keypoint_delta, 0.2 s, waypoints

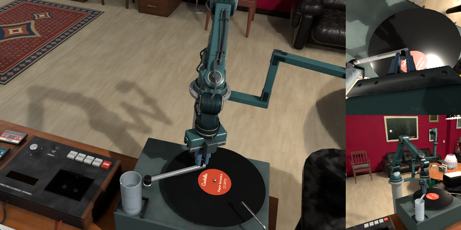R 120 716 671, -1 100 1, 94 0 33, 14. Camera 925, 3 63 78, 100 -5 0

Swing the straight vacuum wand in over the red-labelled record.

R501500499487500491517500503
